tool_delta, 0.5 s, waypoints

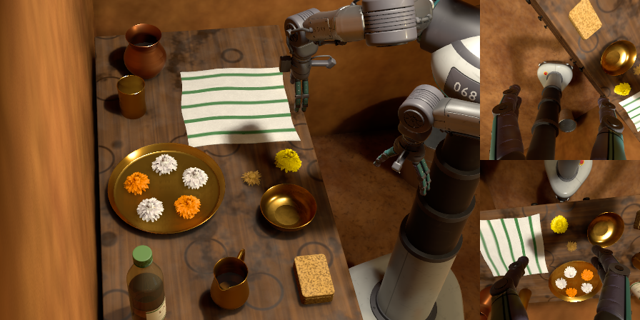R 156 1060 1114, 0 100 -1, 14 -1 -99, 72, tips 0 -42 96, 8 41 97, -8 41 97. L 333 1028 873, 0 100 0, -80 0 59, 83, tips 0 50 96, 8 -49 97, -8 -49 97. Camera 1282, 3 75 66, 100 -4 0

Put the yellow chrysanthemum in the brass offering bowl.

R500499596500500500501t500501500i500500500m500500500 L500500596
